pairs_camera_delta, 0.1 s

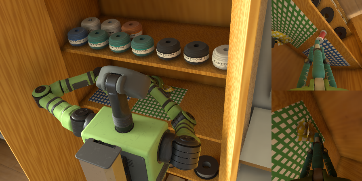R 144 -36 1639, 37 0 93, 13 -99 -5, 4. L -74 45 1567, 42 52 74, -59 78 -21, 18. Camera 1073, -13 -78 -61

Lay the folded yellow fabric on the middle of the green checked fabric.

R: position x=-9 y=+29 z=-9 rotation rx=+2.6 ry=+0.6 rz=-1.3 grip=-4 | L: position x=+0 y=+0 z=+0
